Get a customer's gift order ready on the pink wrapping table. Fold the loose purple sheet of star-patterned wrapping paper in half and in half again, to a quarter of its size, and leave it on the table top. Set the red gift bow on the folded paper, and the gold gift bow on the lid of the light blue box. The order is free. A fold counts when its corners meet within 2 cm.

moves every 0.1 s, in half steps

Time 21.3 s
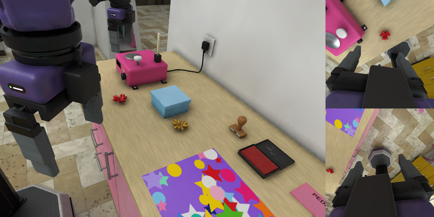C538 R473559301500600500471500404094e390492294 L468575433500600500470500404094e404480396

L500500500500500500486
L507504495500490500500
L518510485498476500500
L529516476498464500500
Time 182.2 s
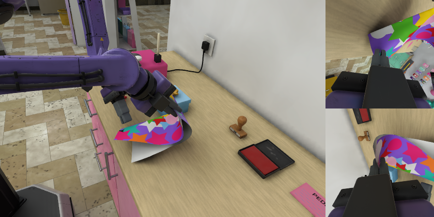C538 R517591362563569535439572468006e410540303 L479616377544569443554429456004e431506445

R539582521518502467500 L504512497494522485500
R529584516517500465500 L502512498496522484500
R518586510516500470500 L502512498496522484500
R506588503513500474500 L502512498496522484500
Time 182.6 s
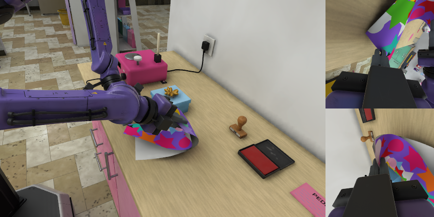C538 R522604365574554541452584475006e409553307 L480618377542564436542423452004e431514454

R495578497509502481500 L502508498496520486500
R487562492506502487500 L502508500496516488500
R477548491503500494500e497520466 L500506500497512492500e491538534
R472536488e497524448 L500506500497510492500
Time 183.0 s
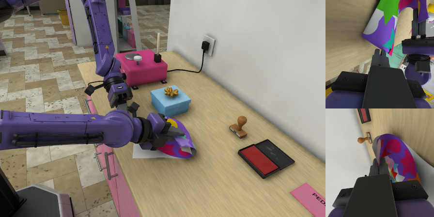C538 R521615365578545543460589479006e407561308 L480619376540559430532420450004e429522461

R472532486502500498500 L498506498497510494500
R482514488
R491506491 L500500500500504498500
hold
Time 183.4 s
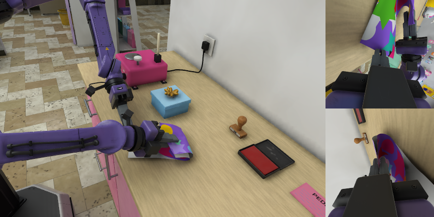C538 R518619363579544543461590480006e406566300 L480620376538558428527418449004e427527464

hold
hold
hold
hold
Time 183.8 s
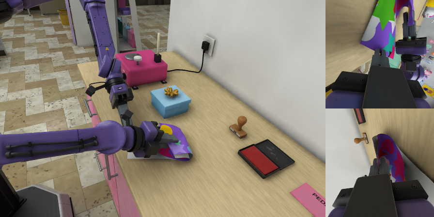C538 R518619363579544543461590480006e406566300 L480620377538558428527418449004e427527464

hold
hold
hold
hold
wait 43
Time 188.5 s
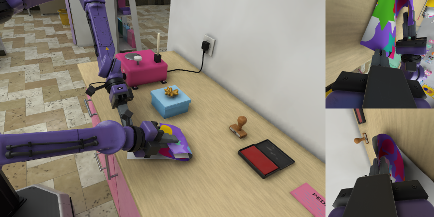C538 R518619363579544543461590480006e406566300 L480620377538558428527418449004e427527464

hold
hold
hold
hold
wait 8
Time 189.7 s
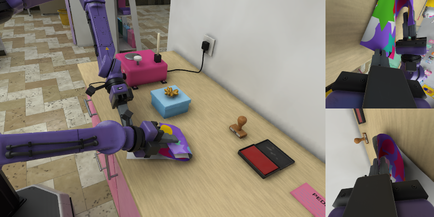C538 R518619363579544543461590480006e406566300 L480620377538558428527418449004e427527464

hold
hold
hold
hold
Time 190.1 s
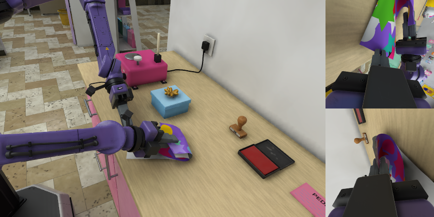C538 R518619362579544543461590480006e406566300 L480620376538558428527418449004e427527464

hold
hold
hold
hold
hold
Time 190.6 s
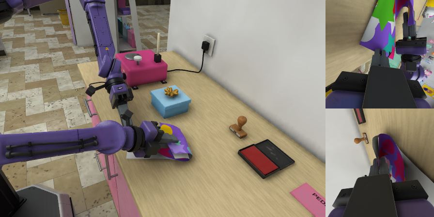C538 R518619363579544543461590480006e406566300 L480620377538558428527418449004e427527464

hold
L515502506500500498500
L528504512
L536518511
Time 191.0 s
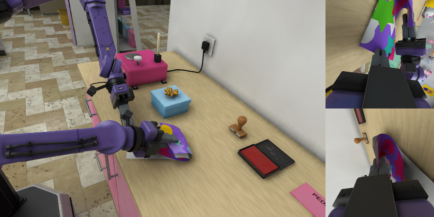C538 R518619362579544543461590480006e406566300 L482620377539557428527418449004e428527464

L533530507
L523540503
L512538502e518524483
L504532501e511526492
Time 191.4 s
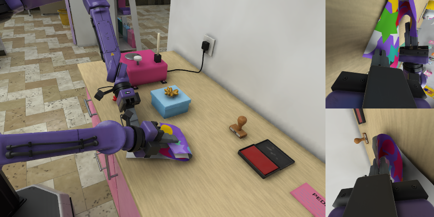C538 R518619362579544543461590480006e406566300 L486625378539557428527418449004e432529460

R498498500 L500524502
hold
L500508500
hold
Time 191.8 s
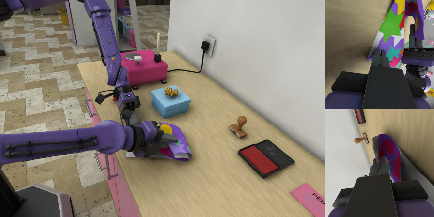C538 R518619363579544543461590480006e406566299 L486628378539557428527418449003e432531459

hold
hold
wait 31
L500498500
L502496500500502500500
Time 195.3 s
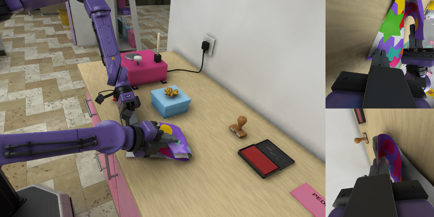C538 R518619363579544543461590480006e406566299 L486628378539557428527418449004e432531459

L502496500500514500500
L500496500500530500500
L498498500500542500500e534462427
L496500503500548502500
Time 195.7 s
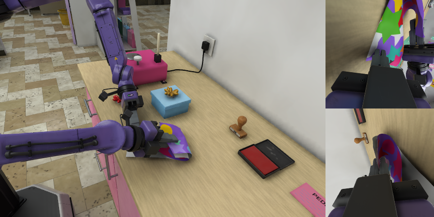C538 R518619363579544543461590480006e406566299 L486628378528557422518418446004e435527453

L496500503500548502500
L495502505500546502500
L496506503500534502500
L498510502
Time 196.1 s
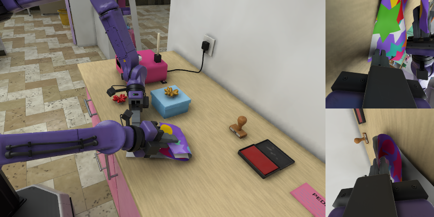C538 R518619363579544543461590480006e406566299 L486628379508557418506418443004e440525442

hold
R498498502
R494484503502506498500
R490468503503514495500 L500506500502500500500
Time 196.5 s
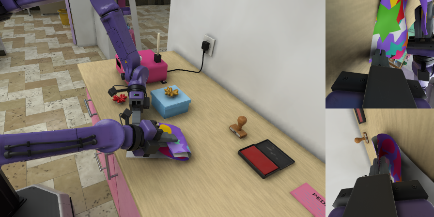C538 R517618363579544542461590480006e406567299 L486628379507557418505418444003e441526441

R478460505503526494500
R471460506505536489500
R459472512503540490500e469564494
R454482515503538490500
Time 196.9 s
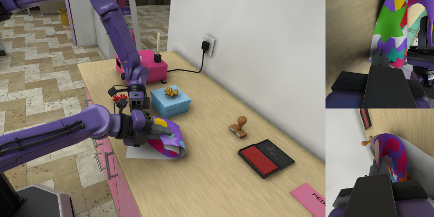C538 R512613364587540528462592489006e402575295 L486628379507557418505418443003e441526441

R448492517501534494500
R446502518501530496500
R446512518500526498500
R444520518500522500500
